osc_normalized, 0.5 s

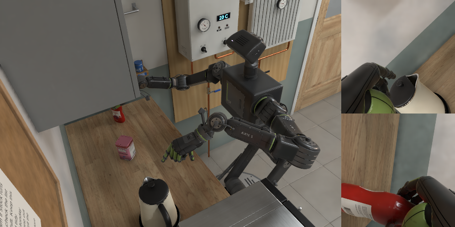R 650 -463 1042, 51 -60 -62, 76 65 0, 42, tips 16 22 124, 21 80 125, 4 79 125, -12 76 121, -27 76 109. L 525 271 1220, 27 -3 -96, -95 14 -27, 72, tips 15 13 123, 15 -106 124, 6 -44 74, -10 -40 66, -22 -39 59. Base. Camera 735 930 2002, -23 -75 -62, -93 36 -9

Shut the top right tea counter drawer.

[-0.146, 0.219, 0.128, 0.004, -0.007, 0.014, 0.43, -0.007, 0.004, 0.002, 0.000, 0.000, 0.000, 0.000, 0.000, 0.000, 0.000, 0.000, 0.000, 0.000, 0.000, 0.000, -0.001, -0.002, 0.001, 0.000, 0.000, 0.000, -0.50, 0.000, 0.000, 0.000, 0.000, 0.000, 0.000, 0.000, 0.000, 0.000, 0.000, 0.000, 0.000, 0.000, 0.000, 0.000, 0.000, 0.000, 0.000]
